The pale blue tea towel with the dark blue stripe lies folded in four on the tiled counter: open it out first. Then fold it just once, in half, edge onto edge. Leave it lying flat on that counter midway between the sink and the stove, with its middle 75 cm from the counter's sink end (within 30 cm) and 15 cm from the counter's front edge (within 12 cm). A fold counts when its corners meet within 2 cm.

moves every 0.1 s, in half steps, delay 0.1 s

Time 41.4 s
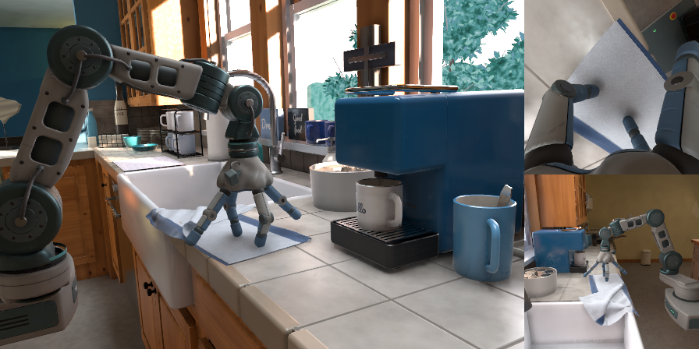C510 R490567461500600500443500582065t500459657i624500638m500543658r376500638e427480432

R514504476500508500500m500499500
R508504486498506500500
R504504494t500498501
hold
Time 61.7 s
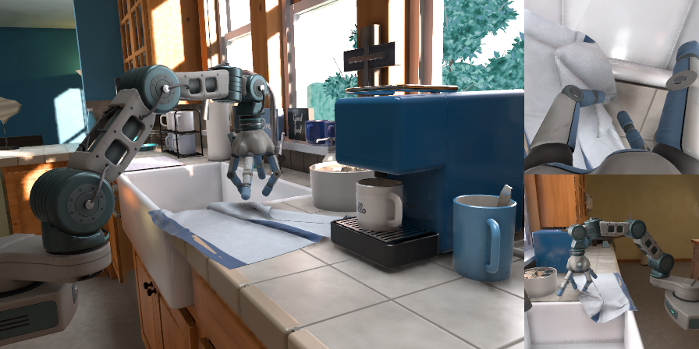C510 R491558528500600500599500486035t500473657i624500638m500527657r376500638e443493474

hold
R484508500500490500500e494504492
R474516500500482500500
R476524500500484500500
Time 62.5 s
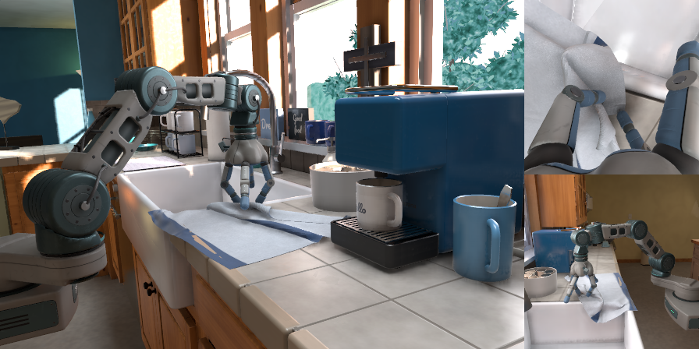C510 R486565528499600500600501498034t500473657i624500638m500527657r376500638e442494472

R500512502
R500508500
hold
hold
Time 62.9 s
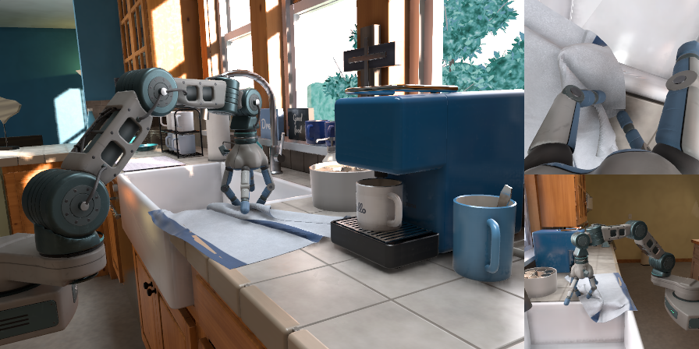C510 R486567528499600500600501498034t500473657i624500638m500526657r376500638e442494472

hold
Rt500501500m500499500
R498502500t500505500m500496500
R496502500
R494502500t500505500m500496500
R494502500t500505500m500496500
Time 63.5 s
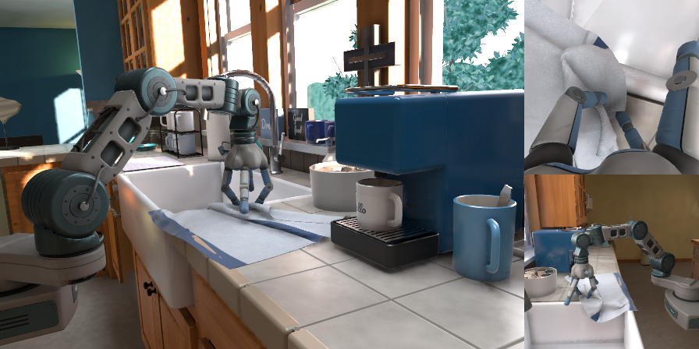C510 R486567528499600500600501498026t500478657i624500638m500523657r376500638e441494472

R494502500t500505500m500496500
R496502500t500505500m500496500
R496502500t500505500m500496500
R494500500t500505500m500496501
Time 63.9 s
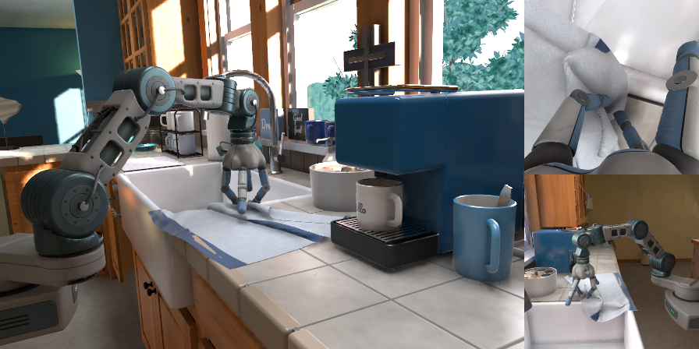C510 R484567528499600500600501498013t500485657i624500638m500517657r376500638e441493472

R494500500t500504500
R494500500t500505500m500496500
R494502500t500505500m500495500
R496502500t500505500m500495500
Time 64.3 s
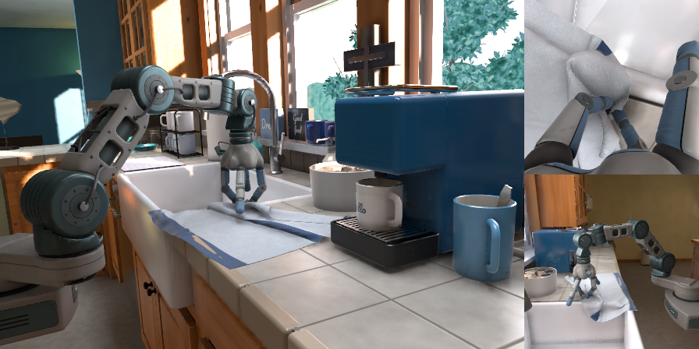C510 R483567528499600500600501498003t500491657i624500638m500513657r376500638e440493471

R496500500t500505500m500496500
R496500500t500505500m500495500
R496502500m500498499
Rt500505497i498500502m500492496r502500502
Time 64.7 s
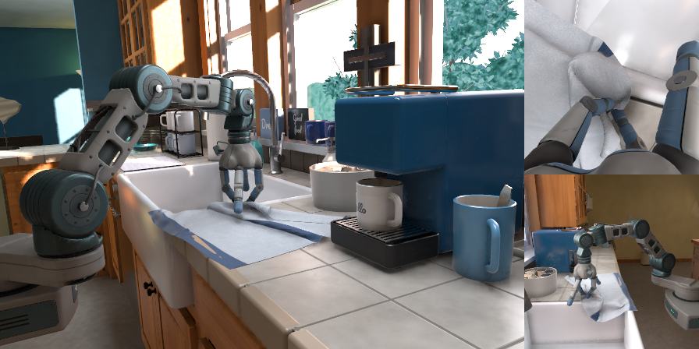C510 R482566528499600500600501498000t500493659i624500638m500512659r376500638e439493471

Rt500507496i494500505m500489495r507500506
Ri493500506
R500500500i493500506r507500505
R502482504500502498500i493500505r507500505
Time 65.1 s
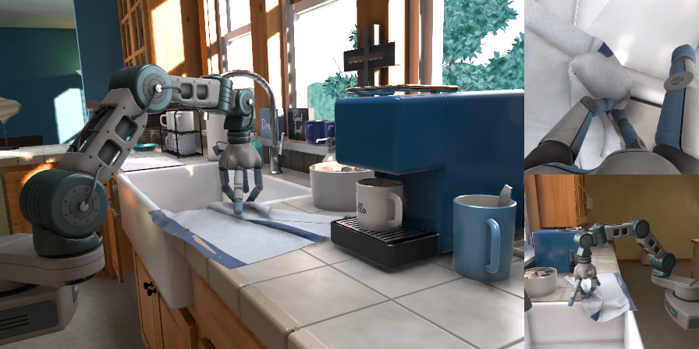C510 R482567528499600500600501498000t500493659i618500643m500512659r382500643e439492471

R504462510i495500504r507500505
R506444518502504496500r506500504
R510438524504506496500i496500502r506500504
R516436532508506492500i499500500
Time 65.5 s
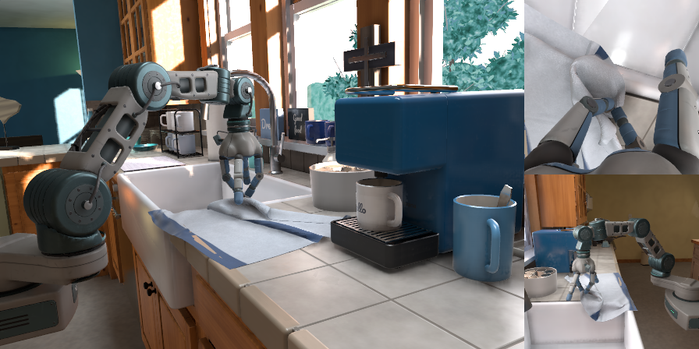C510 R483558531502600501600499496000t500493659i613500648m500512659r389500648e439491472

R522440540510506488500i499500500
R526444550512508486500i496500502
R530452556512508486500
R536474558510506488500
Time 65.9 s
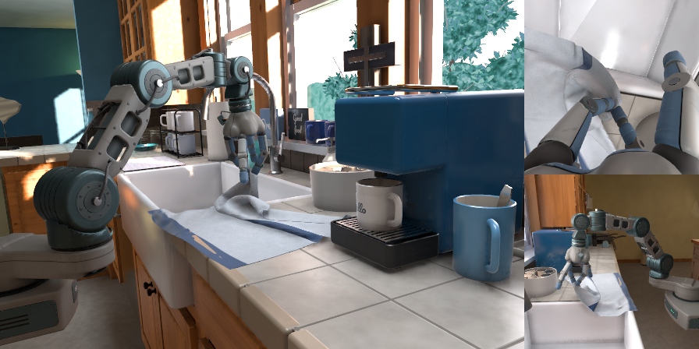C510 R489545540510599509599491490000t500493659i609500649m500512659r392500650e438490478

R538498560508506490500
R536522556506506494500i499500501
R534536548
R532546540500502500500
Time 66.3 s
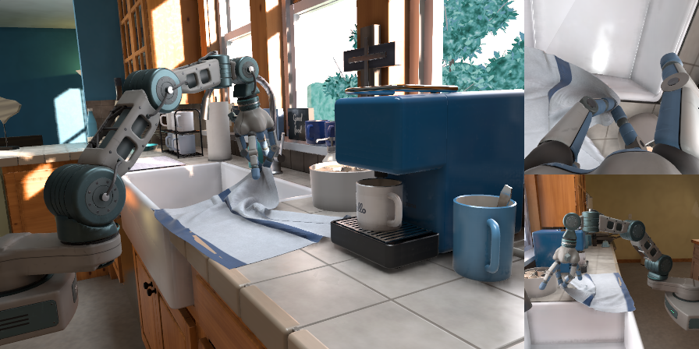C510 R496546553515598513598487485000t500493659i607500651m500512659r393500650e440493489

R528548536500502502500
R522542530
R518532522500502500500
R510516514
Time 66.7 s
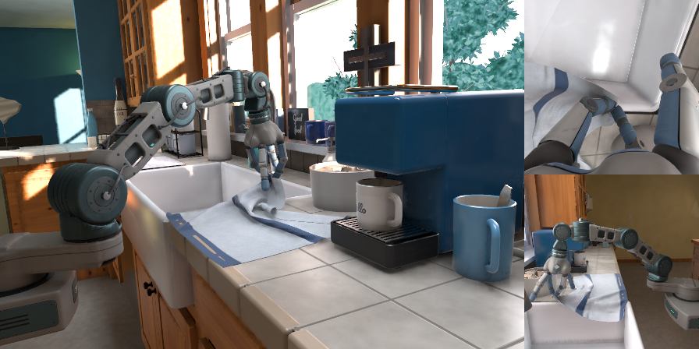C510 R502556560514598512598488484000t500493659i607500651m500512659r393500650e447503498

R504506506
hold
hold
hold
